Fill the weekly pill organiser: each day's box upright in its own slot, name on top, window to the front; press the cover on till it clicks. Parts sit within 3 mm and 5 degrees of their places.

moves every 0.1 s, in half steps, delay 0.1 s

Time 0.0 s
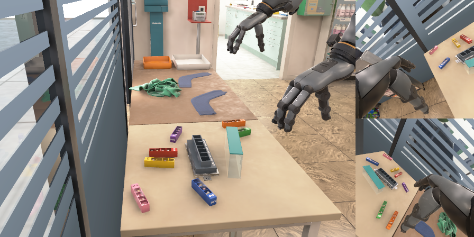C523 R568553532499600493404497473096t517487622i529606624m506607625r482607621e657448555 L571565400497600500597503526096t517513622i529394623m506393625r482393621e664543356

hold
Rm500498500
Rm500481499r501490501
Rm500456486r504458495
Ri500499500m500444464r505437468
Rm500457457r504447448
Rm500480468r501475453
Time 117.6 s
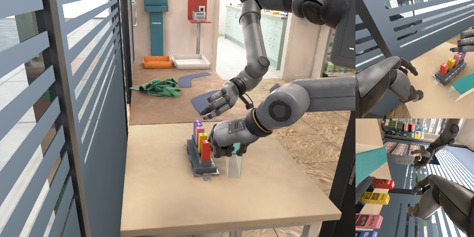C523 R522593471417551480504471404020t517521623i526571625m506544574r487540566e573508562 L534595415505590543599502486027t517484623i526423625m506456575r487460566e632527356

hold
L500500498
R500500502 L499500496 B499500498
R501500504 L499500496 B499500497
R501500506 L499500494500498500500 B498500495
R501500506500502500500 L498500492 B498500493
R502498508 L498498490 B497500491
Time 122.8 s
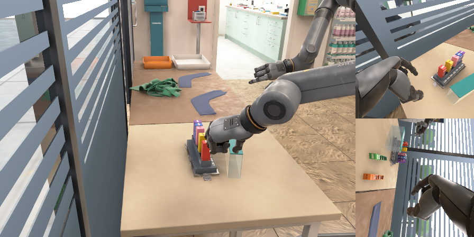C523 R584593565421552534447471420020t517521623i526571625m506544574r487540566e676505607 L532595419506590543599502484027t517484623i526423625m506456575r487460566e628518366

R497500495 L501500487 B499500498
R497500495 L502500491500498500500
R497500495 L503498493
R497500497500498500500 L503498495
hold
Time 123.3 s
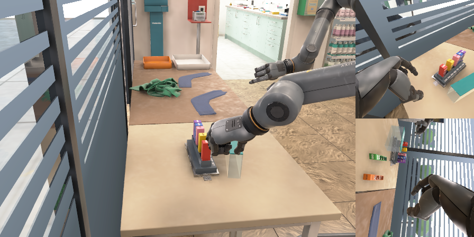C523 R584592564421551534447471420020t517521623i526571625m506544574r487540566e678507607 L533595417505590543599502485027t517484623i526423625m506456575r487460566e630517366

L502500498
R500500498 L502500498500498500500
hold
L500500500
R500500502 L498500502
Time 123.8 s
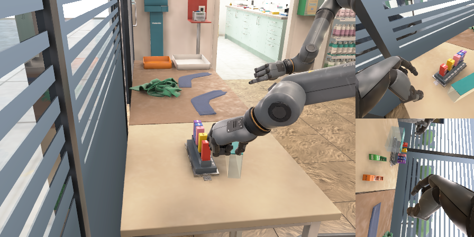C523 R583593563421552533447471420020t517521623i526571625m506544574r487540566e677507607 L533595417505590543599502486027t517484623i526423625m506456575r487460566e630517365

R500500502
R500500498 L500500498
R499500496498500500500 L502500498
R498500492494498501500
R497500488490496500500
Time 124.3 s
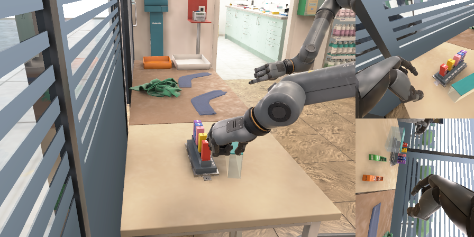C523 R583593563421552533448471420020t517521623i526571625m506544574r487540566e678508607 L533595416505590543599502486027t517484623i526423625m506456575r487460566e630517365

R494500483485494499500
R493500477480490501500
R491500471475488499500
R492502467473488498500
R493502463470486496500e522538497
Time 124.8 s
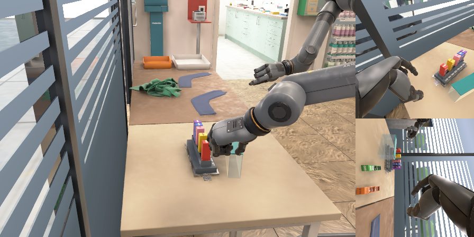C523 R582593557419556519453458422020t517521623i526571625m506544574r487540566e680512607 L533595417505590543599502486027t517484623i526423625m506456575r487460566e630517365

R496504458468484493500
R498506455467482489500e523544493
R500508455466482487500e526550490
R504514454467482483500e526556486
R506518454468484477500e523556484
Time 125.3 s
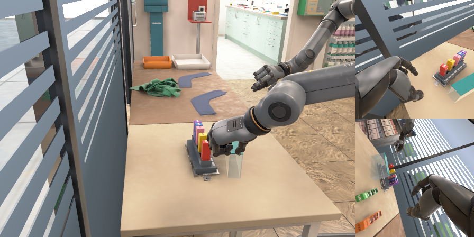C523 R581595544424564489459440431020t517521623i526571625m506544574r487540566e686523605 L533595417505590543599502486027t517484623i526423625m506456575r487460566e630517365

R508522453469486472500e522558481
R508526455470488468500e519562477
R510532461474492465500e518562473
R508536465477496460500
R507538468480502457500e512562464
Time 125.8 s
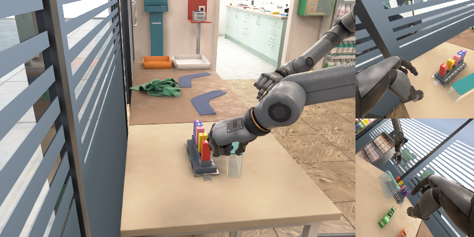C523 R584602531445575462450435443020t517521623i526571625m506544574r487540566e692540600 L533595417505590543599502486027t517484623i526423625m506456575r487460566e630517365

R504540472483508455500e515566458
R501542477485518452500e512566452
R498540482487526454500e507564451
R494540485489532453500e506562445
R489538488490540455500e503560440
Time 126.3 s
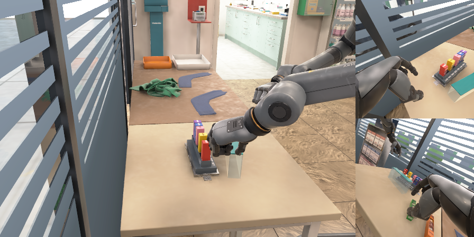C523 R587613523475585454420455460020t517521623i526571625m506544574r487540566e695557589 L533595417505590543599502486027t517484623i526423625m506456575r487460566e630517365

R484532491491546459500e498554439
R483528496492552463500e498552439
R481520498490556467500e496548437
R482514500492560473500e494542436
R480508501493562477500e492538436
